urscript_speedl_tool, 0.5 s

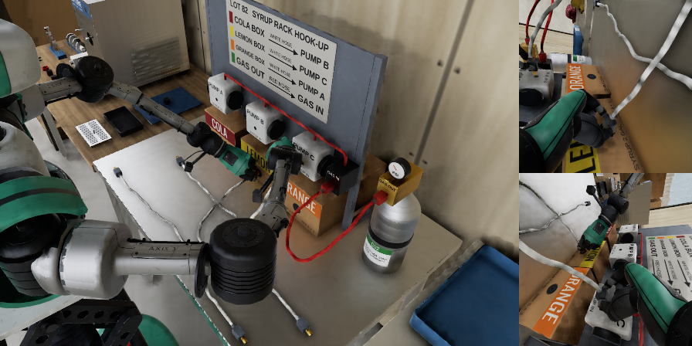R 82 712 806, 53 75 39, -59 0 81, 6, tips 13 32 123, 16 62 125, 7 45 63, -10 43 56, -22 42 51. L -36 886 968, 49 77 40, -63 0 77, 7, tips 16 -31 124, 15 -61 125, 7 -45 63, -10 -43 56, -22 -42 50. Base. Camera 944, -1 67 74, 100 1 0

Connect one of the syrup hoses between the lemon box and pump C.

speedl(in_tool([0.002, 0.002, 0.000, -0.02, 0.06, -0.02]), a=5) # right
rq_move(255) # right
set_thumb([0.003, 0.002, 0.000]) # right
set_index([0.000, 0.000, 0.000]) # right
set_middle([0.000, 0.000, 0.000]) # right
set_ring([0.000, 0.000, 0.000]) # right
set_little([0.000, 0.000, 0.000]) # right
speedl(in_tool([0.000, 0.000, 0.000, 0.00, 0.00, 0.00]), a=5) # left
rq_move(255) # left
set_thumb([0.000, 0.000, 0.000]) # left
set_index([0.000, 0.000, 0.000]) # left
set_middle([0.000, 0.000, 0.000]) # left
set_ring([0.000, 0.000, 0.000]) # left
set_little([0.000, 0.000, 0.000]) # left
set_base([0.000, 0.000, 0.000])
